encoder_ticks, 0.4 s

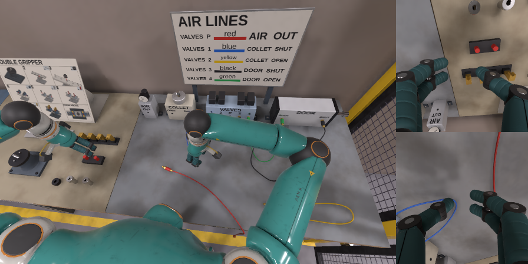R joints 91 53 -55 122 -90 98 116, 392 -88 93, 6 5 -100, -88 48 -2, 22, tips 0 -20 146, 12 19 147, -12 19 147. L joints 85 105 -49 132 -70 89 132, 348 321 165, 10 -1 -99, 16 99 1, 40, tips 0 29 145, 12 -28 147, -12 -28 146. Torso joints 449. Base. Camera 106 -171 732, 51 14 -85, 13 -99 -8
3081,2648,1417,3436,1028,3168,3372,22,0,-20,146,12,19,147,-12,19,147,3020,3248,1488,3550,1251,3056,3554,40,0,29,145,12,-28,147,-12,-28,146,449,0,0,2048

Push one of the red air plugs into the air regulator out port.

3102,2519,1372,3391,995,3153,3344,22,0,-20,146,12,19,147,-12,19,147,3019,3248,1487,3550,1250,3054,3554,40,0,29,145,12,-28,147,-12,-28,146,449,0,0,2048
